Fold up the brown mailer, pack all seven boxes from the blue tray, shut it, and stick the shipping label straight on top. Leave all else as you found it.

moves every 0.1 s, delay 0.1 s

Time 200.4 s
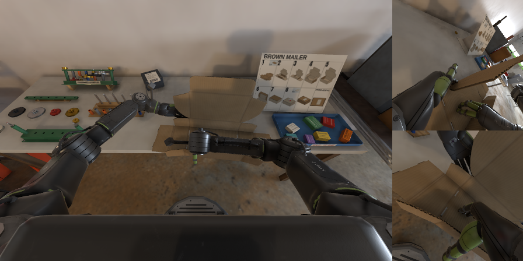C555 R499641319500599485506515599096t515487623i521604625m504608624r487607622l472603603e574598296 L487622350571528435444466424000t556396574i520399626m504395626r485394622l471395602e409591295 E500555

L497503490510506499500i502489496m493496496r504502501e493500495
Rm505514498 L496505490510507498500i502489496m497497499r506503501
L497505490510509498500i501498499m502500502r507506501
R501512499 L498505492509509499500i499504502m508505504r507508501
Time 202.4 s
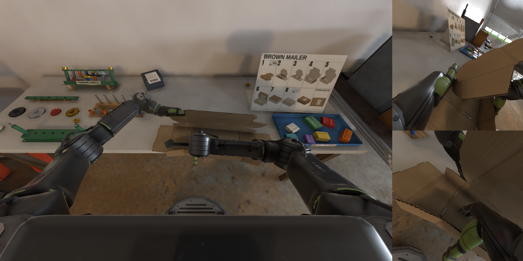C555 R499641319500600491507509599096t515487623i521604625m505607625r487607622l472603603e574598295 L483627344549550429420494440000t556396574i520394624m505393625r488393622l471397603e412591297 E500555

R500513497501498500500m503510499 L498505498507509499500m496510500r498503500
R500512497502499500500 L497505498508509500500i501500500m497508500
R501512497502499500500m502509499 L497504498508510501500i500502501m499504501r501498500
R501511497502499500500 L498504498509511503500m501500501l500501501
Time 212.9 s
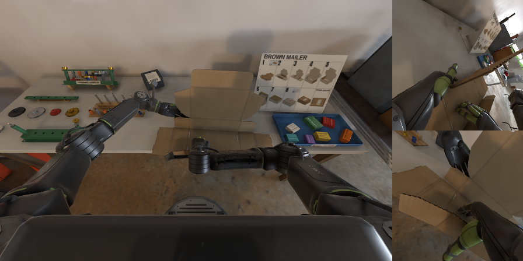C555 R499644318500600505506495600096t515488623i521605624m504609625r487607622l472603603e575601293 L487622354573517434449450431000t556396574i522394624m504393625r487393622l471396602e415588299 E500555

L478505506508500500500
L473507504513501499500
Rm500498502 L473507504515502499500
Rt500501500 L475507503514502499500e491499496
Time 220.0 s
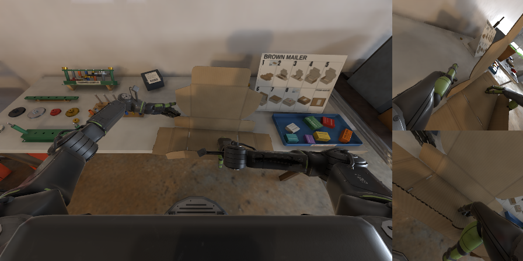C555 R527643317500600498510502599096t515487623i521605624m503605624r487607622l472603603e602593282 L468628358571536440446474420000t556396574i522394624m504393625r487393622l471396602e409589296 E500555

Rm501503502
hold
Rm501504502
Rt501501500
Rt501502500m501505501 L501500499499500501500
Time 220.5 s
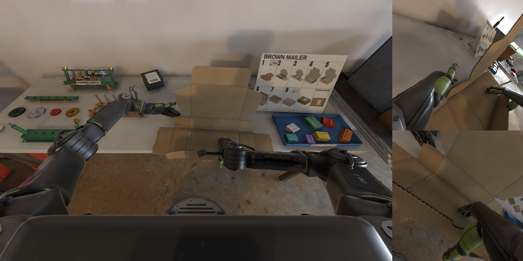C555 R527643317500600499510501599096t515488623i521605624m504604625r487607622l472603603e602593283 L468628358571536440446474420000t556396574i522394624m504393625r487393622l471396602e409589296 E500555

Rt501503501 L502500496496501506500
Rm502506501 L503500494494501510500
R501509498m502506501 L504499493493501511500
Rm502506501 L502499490494501509500
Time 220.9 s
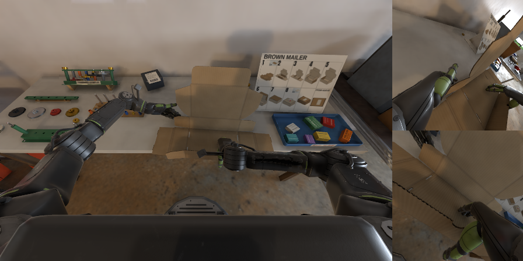C555 R527643317500600499510501599096t516491623i521605624m504605625r487607622l472603603e601593283 L469628356567539437448464423000t556396574i522394624m504393625r487393622l471396602e407586296 E500555

Rt500501500m502507501 L498497486497501505500
L497497482499500502500
Rt500499500m502507500 L499497481499497500500i499502501
Rt499496500 L502497482499495500500i498505502
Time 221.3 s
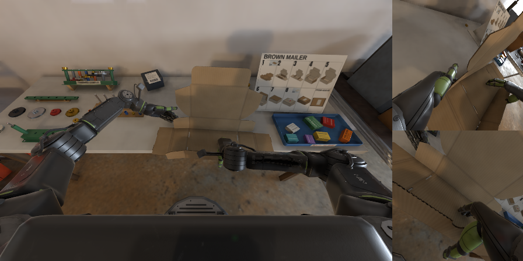C555 R527643316500600499510501599096t516492624i521605624m504605626r487607622l472603603e601593283 L468627349565541435451457424000t556396574i522393624m504393625r487393622l471396602e399586291 E500555

L505497482500493500500i498507502e477498480
Rt500497500m502507500 L508498481500491500500i499507502m500501500e477497479
Rt500499500m502507500 L510498481500490499500i501506502e480498479
L513498481500489499500i503506502
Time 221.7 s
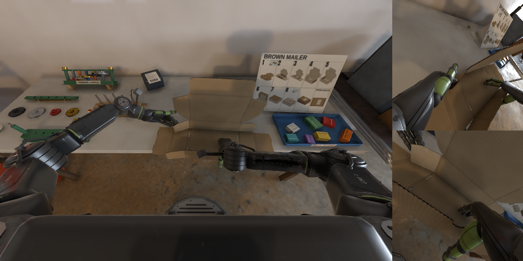C555 R527643316500600499510501599096t515488623i521605624m504606626r487607622l472603603e601593283 L470626342571541442459457420000t556396574i519397625m504393625r487393622l471396602e391585284 E500555

Rm502507499 L516498483499489500500i504504501
L518498485499489500500i504499500
L520498487500489500500i503496499
L521498489500489500500i500496499
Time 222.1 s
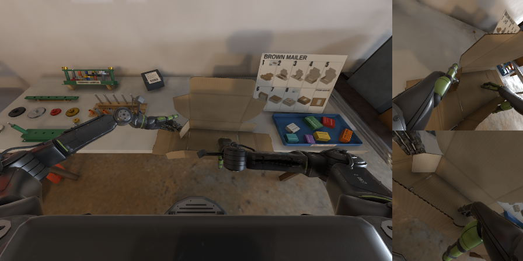C555 R527643316500600499510501599096t515488623i521605624m504606625r487607622l472603603e602593283 L478626334580540457475457413000t556396574i523398626m504394625r487393622l471396602e384583276 E500555

L522499492500490500500i497494498
L522500495500491500500i495494497
L522500497500492499500i494494497
L521500499499493499500
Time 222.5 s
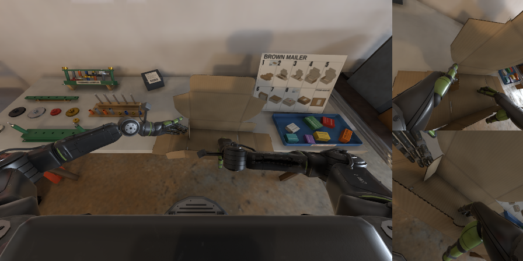C555 R527643316500600499510501599096t515488623i521605624m504607625r487607622l472603603e602593283 L487625331586541469488458410000t556396574i519393624m504394625r487393622l471396602e385583277 E500555

Rm502506501 L519500502499495500500i499497499
L517501505500496500500i504500500
L515501506500497500500i508503502
L512501506500498500500i507507503
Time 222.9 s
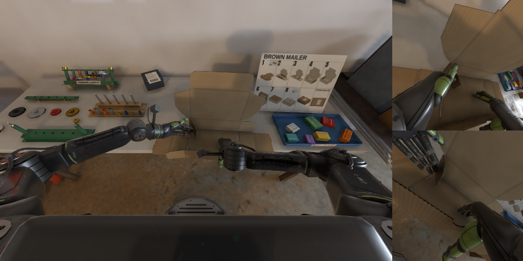C555 R527643316500600499510501599096t515488623i521605624m504607625r487607622l472603603e601593283 L494625332588540475494457410000t556396574i518391623m504394625r487393622l471396602e388586279 E500555

L508501505i507506502
Rm501507500 L505501503i502506502e503500504
Li498503501e501498503
Li493494498
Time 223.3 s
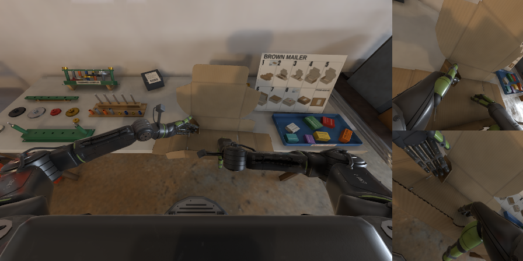C555 R527643316500600499510501599096t515488623i521605624m504606625r487607622l472603603e601593283 L498625333589540477496458410000t556396574i526401626m504394625r487393622l471396602e390588281 E500555

Li493489496
Li493489496
Li494490495
Li499493497
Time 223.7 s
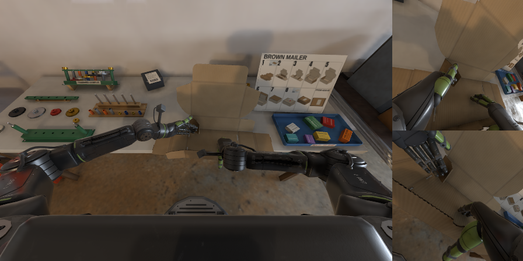C555 R527643316500600499510501599096t515488623i521605624m504606625r487607622l472603603e601593283 L498625333589540477496458410000t556396574i517391623m504394625r487393622l471396602e390588281 E500555

L500501503i503499500
L500502503i505504502
Rm501502501 L500501501499500500500i507509504
Rm501501501 Li507508503
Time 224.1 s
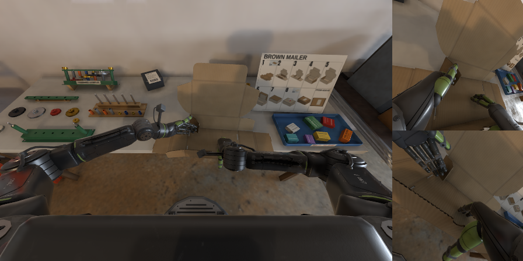C555 R527643316500600499510501599096t515488623i521605624m504610625r487607622l472603603e601593283 L497626334589540477496457410000t556396574i520391623m504394625r487393622l471396602e390588281 E500555

Rm501500501 Li506506502
L500500501i502506502
Rm501499501 L492499500500502500500i497506502
Rm501498501 L481497499500504500500i493505501
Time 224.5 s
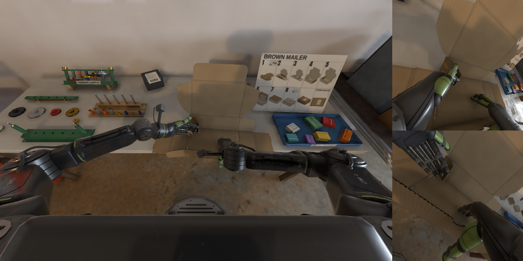C555 R527643316500600499510501599096t515488623i521605624m504610625r487607622l472603603e601593283 L497626334589540476495457410000t556396574i526400626m504394625r487393622l471396602e389587280 E500555

L471497501500508501500i493497499e485486492
Rm501497502 L466499504500512501500i495491497e488492490
Rm501496502 L465500510500514500500i500492498
L466501515500515499500i502496499
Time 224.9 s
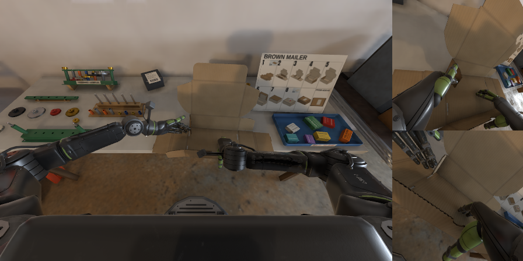C555 R527643317500600499510501599096t515488623i521605624m504610624r487607622l472603603e602593283 L484625334584541465484457411000t556396574i518396625m504394625r487393622l471396602e385583277 E500555

Rm501495502 L469501513500514499500i503499500
L470501507500511499500
Rm501494502 L472501496500508500500
L475500484
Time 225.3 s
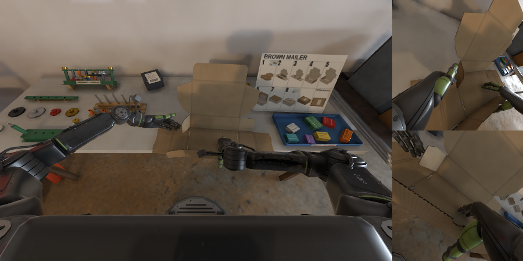C555 R527643317500600499510501599096t515487623i521605624m504609624r487607622l472603603e602593282 L471626338578540451469457415000t556396574i521394624m504394625r487393622l471396602e385584277 E500555

Rm501494502 L477500476501502500500
Rt500501500m501493503 L478501474502501500500
L481502472503500500500
L484502470504499500500
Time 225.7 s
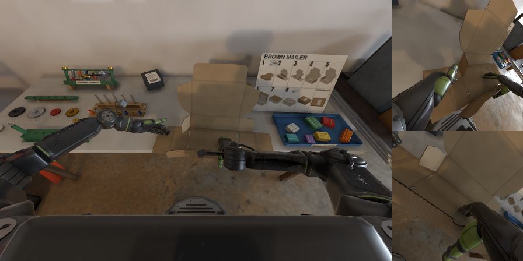C555 R527643317500600499510501599096t515488623i521605624m504609624r487607622l472603603e602593282 L460626329576541449465458416000t556396574i521394624m504394625r487393622l471396602e379581268 E500555

Rt500499500m501492503 L487502467506498500500
L489503466508497500500
L492504465508497500500
Rm500491502 L496504465508496500500
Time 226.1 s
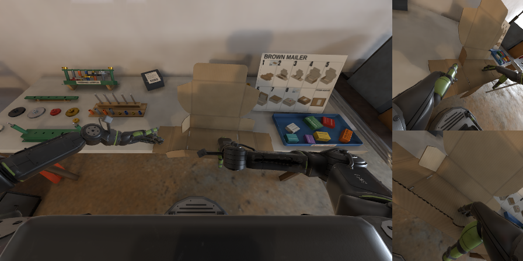C555 R527643317500600499510501599096t515487623i521605624m504608625r487607622l472603603e602593283 L453628313577546456469468411000t556396574i521394624m504394625r487393622l471396602e369571251 E500555

L501504465506495499500
L506503466504495499500
Rm501490502 L515503469502494500500
L522503475501494500500
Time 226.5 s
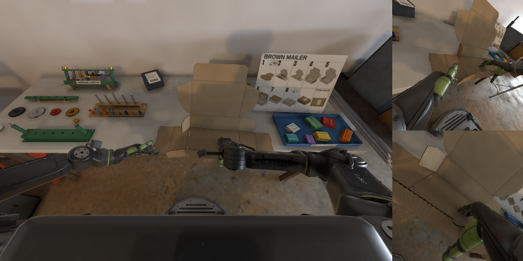C555 R527643317500600499510501599096t515487623i521605624m504608625r487607622l472603603e602593283 L454629298580549467476476406000t556396574i521395624m504394625r487393622l471396602e366562243 E500555

L524503487500496500500
Rm501490503 L523502499499497500500
Rm500489503 L521501505500498500500e503508518
L517501506500499500500
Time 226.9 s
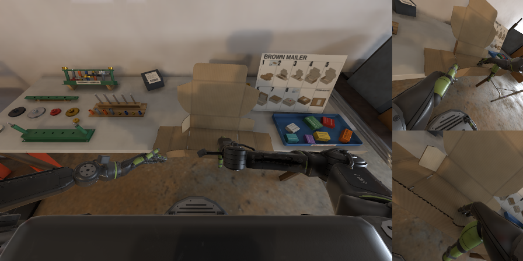C555 R527643317500600499510501599096t515487623i521605624m504608625r487607622l472603603e602593283 L464631294582549472482476405000t556396574i521395624m504394625r487393622l471396602e367565247 E500555

Rt500501500 L514501505500499500500
Rm501488503 L510501503
L505500502
Rt500499500
